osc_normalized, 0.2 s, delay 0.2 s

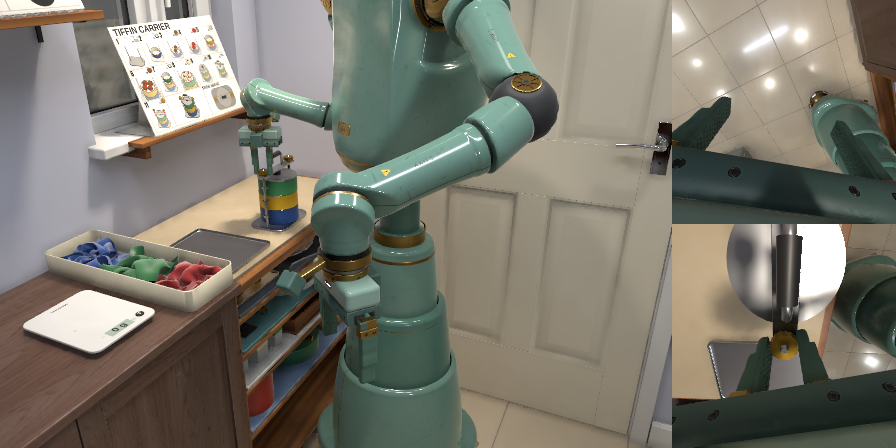R 214 -398 973, 0 0 -100, -82 57 1, 28. L 383 524 1009, 0 0 -100, 0 -100 0, 110. Base. Camera 660 1142 1489, -36 -84 -40, -91 41 -3

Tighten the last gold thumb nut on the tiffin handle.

[-0.002, -0.001, -0.001, 0.000, -0.002, 0.002, 0.23, 0.000, 0.000, 0.000, 0.000, 0.000, 0.000, -1.00, 0.000, 0.000, 0.000]
